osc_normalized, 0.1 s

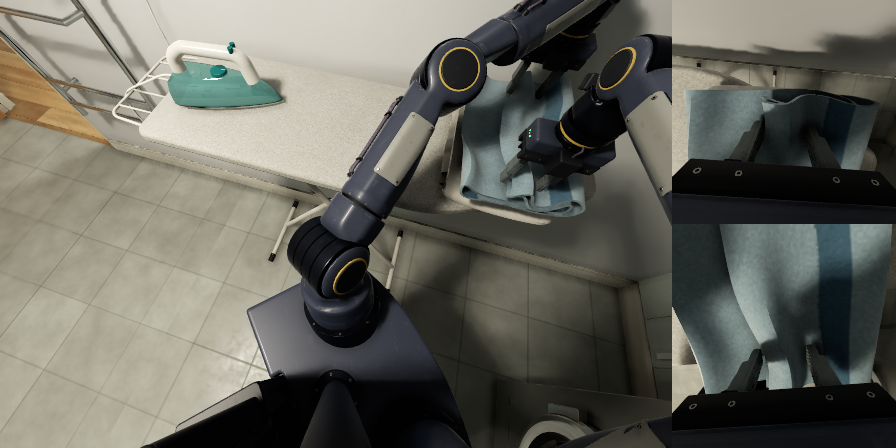R 451 162 983, 3 6 -100, 71 -70 -2, 55. L 638 347 982, 1 4 -100, 71 -71 -2, 53. Camera 1 57 1404, 20 39 -90, 89 -46 0

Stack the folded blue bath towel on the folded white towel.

[0.003, -0.005, -0.005, -0.003, 0.005, 0.001, 0.02, 0.000, 0.000, 0.000, 0.000, 0.000, 0.000, 0.03]
